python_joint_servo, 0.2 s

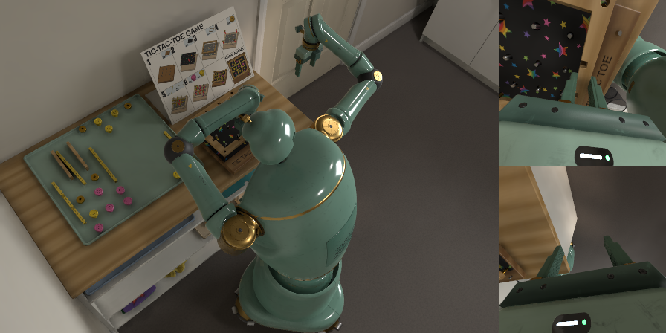R joints 128 95 -76 110 -156 165 -49, 405 -510 113, 0 0 -100, -17 -99 0, 75. L joints 125 -10 -81 94 143 -118 48, 401 -122 70, 0 0 -100, -99 13 0, 21. Torso joints 100. Base. Camera -136 663 1386, 29 -44 -85, -79 -61 5
right.servo_j([2.239, 1.661, -1.321, 1.918, -2.718, 2.880, -0.848])
right.gripper.move(0.075)
left.servo_j([2.182, -0.171, -1.412, 1.646, 2.493, -2.063, 0.838])
left.gripper.move(0.021)
torso.move(0.100)
base.move(0.000, 0.000, 0.000)

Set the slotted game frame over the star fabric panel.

left.servo_j([2.184, -0.167, -1.412, 1.666, 2.485, -2.061, 0.842])
left.gripper.move(0.000)
